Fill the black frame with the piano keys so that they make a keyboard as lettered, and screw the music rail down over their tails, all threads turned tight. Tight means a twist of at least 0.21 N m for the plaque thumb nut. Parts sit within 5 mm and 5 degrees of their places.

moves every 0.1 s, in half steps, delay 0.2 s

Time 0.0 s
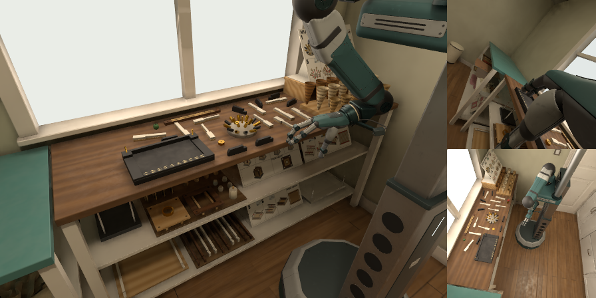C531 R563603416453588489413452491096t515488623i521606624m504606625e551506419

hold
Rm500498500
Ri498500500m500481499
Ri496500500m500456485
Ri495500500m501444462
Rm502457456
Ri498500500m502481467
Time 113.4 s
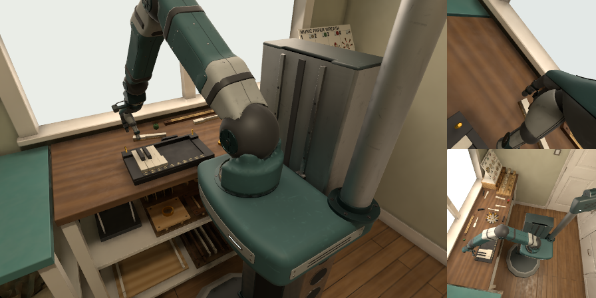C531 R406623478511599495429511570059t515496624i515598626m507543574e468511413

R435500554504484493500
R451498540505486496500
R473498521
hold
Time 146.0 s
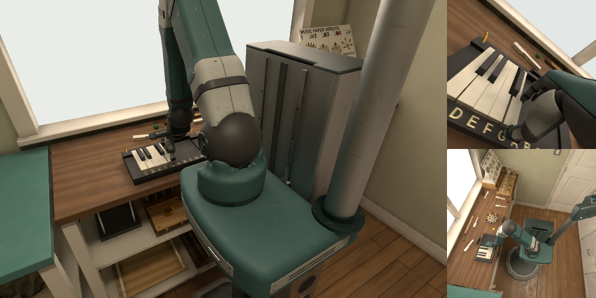C531 R452632446494600497462501592031t515514624i515576626m507544563e480494403

Rt501496500i500503500
Rt501494500i500504500
Rt501493500i501507500m500499505
Rt500493500i500506500m500498507
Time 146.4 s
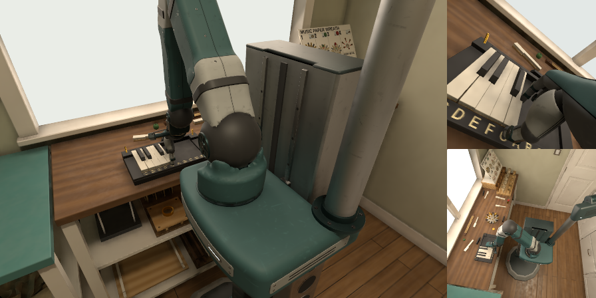C531 R451632446494600496462501592035t515512624i515580626m507544563e479494403

Rt500495500i500503500m500499509
R500498500
R500480500m500501504
R503462502t500502500m499501503
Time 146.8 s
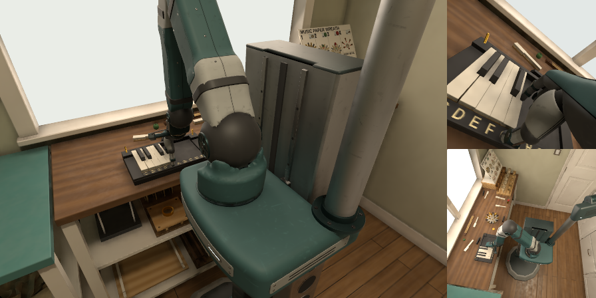C531 R451632446494600496462501592044t515505624i515585626m507543571e479494403

R521466508507492493500t500504500
R539478517514484485500m500500501
R548490525516482482500
R551498525516482479500
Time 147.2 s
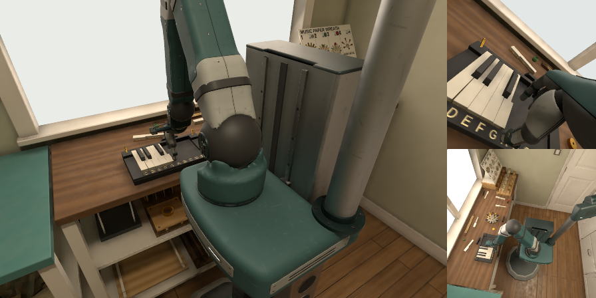C531 R456625448499600502457498590041t515508624i515585626m506544574e484490398

R552500526517480477500
R553502524517480477500
R553502524517482477500
R553502524517482477500
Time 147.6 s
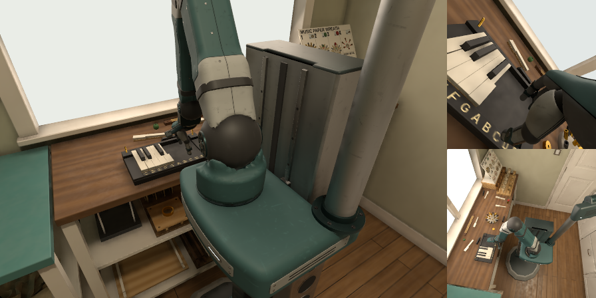C531 R467625454514598515443496582041t515508624i515585626m506544574e488490400

R553500524515482476500
R549500524513484475500
R539500520510488480500
R531502515509492486500
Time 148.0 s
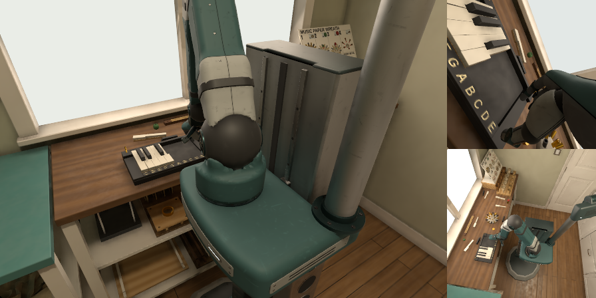C531 R478625459528592528432498574041t515508624i515585626m506544574e492491403

R519502507505494492500
hold
hold
hold
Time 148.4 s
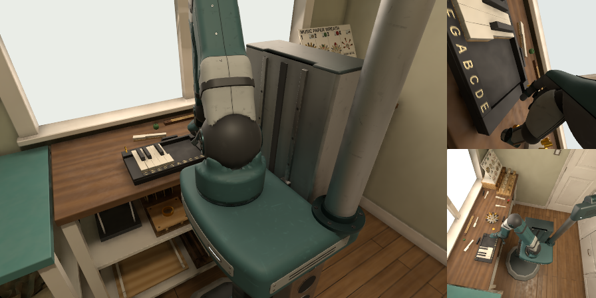C531 R483625461533588533429500570041t515508624i515585626m506544574e493492404

B500500495
B500500481
R502498501 B500500463
B500500450
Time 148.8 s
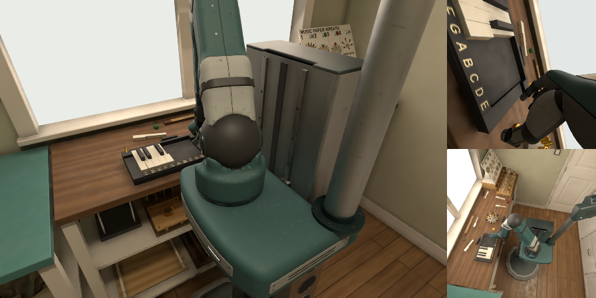C531 R485625462534588533431500572041t515508624i515585626m506544574e494492405

B500500445
R500500500500500500500 B500500450
B500500463
B500500481
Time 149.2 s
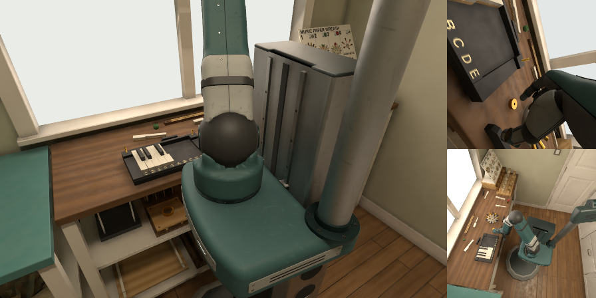C531 R501625466539588527443500582041t515508624i515585626m506544574e501492408

B498500489
R498500499 B494500485
B491500479
B493500484
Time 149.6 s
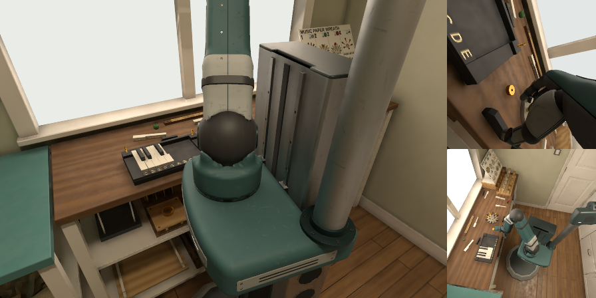C531 R507625467540588525447500585041t515508624i515585626m506544574e504492409

hold
hold
hold
hold
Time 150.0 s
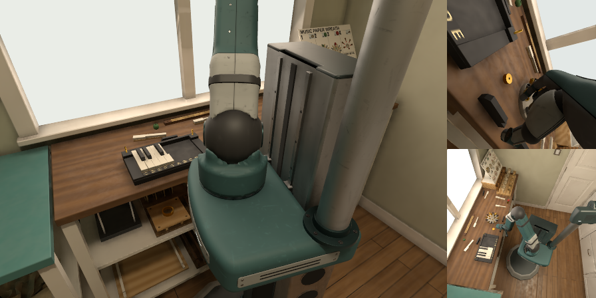C531 R512625468541588524450500586041t515508624i515585626m506544574e507492410

R500528500t500506500i500494500
R497554501501498498500t500511500i500489500
R499554502t500511500i500489500
R500540500t500510500
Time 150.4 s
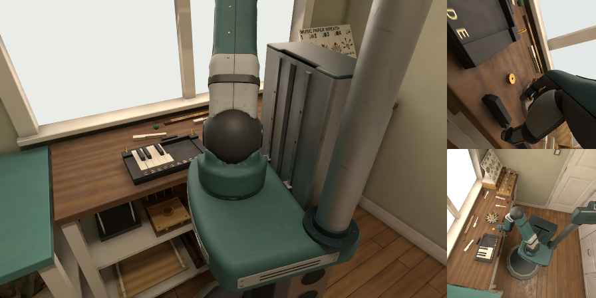C531 R512631468541588524449500586033t515513625i515580626m506544574e507496416

R498522499t500502500i500494500
Rt500502500
R500500500t500499500i500498500
Rt500505499i500494499m500500499
